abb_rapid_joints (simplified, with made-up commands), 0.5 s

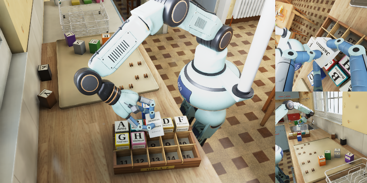R joints -24 47 68 30 101 28, 392 312 175, -73 23 -64, 65 -4 -76, 30, tips 0 -8 137, 30 4 144, -30 4 144. Torso joints 322. Base. Camera 577 780 764, -21 -70 -68, -96 28 0
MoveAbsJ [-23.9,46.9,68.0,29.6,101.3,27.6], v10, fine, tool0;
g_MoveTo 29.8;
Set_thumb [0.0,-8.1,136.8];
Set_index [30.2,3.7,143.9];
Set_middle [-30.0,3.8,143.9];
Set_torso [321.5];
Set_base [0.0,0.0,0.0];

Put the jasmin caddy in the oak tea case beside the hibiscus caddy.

MoveAbsJ [-24.3,47.8,68.9,29.4,99.8,26.6], v40, fine, tool0;
g_MoveTo 15.0;
Set_thumb [0.0,-7.2,136.4];
Set_index [-5.7,-2.7,126.5];
Set_middle [5.9,-2.2,126.8];
Set_base [0.0,-0.2,0.0];
